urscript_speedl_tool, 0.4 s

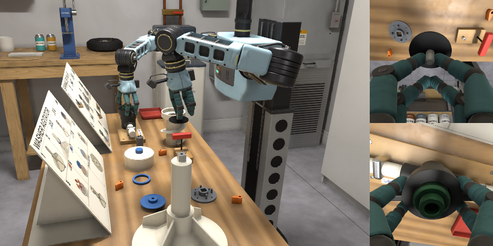R -231 470 1336, 0 100 0, -50 0 86, 62, tips 19 -38 130, 19 40 131, -19 40 131, -19 -38 131. L 7 338 947, 20 98 6, -27 0 96, 7, tips 19 10 130, 19 -14 131, -19 -7 130, -19 4 130. Base. Camera 568, 1 37 93, 100 -2 0

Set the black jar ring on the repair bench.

speedl(in_tool([-0.002, 0.000, -0.001, 0.00, -0.01, -0.17]), a=5) # right
rq_move(148) # right
set_thumb([0.000, 0.000, 0.000]) # right
set_index([0.000, 0.000, 0.000]) # right
set_middle([0.000, 0.000, 0.000]) # right
set_ring([0.000, 0.000, 0.000]) # right
speedl(in_tool([0.000, 0.000, 0.000, 0.00, 0.00, 0.00]), a=5) # left
rq_move(255) # left
set_thumb([0.000, 0.000, 0.000]) # left
set_index([0.000, 0.000, 0.000]) # left
set_middle([0.000, 0.000, 0.000]) # left
set_ring([0.000, 0.000, 0.000]) # left
set_base([0.000, 0.000, 0.000])
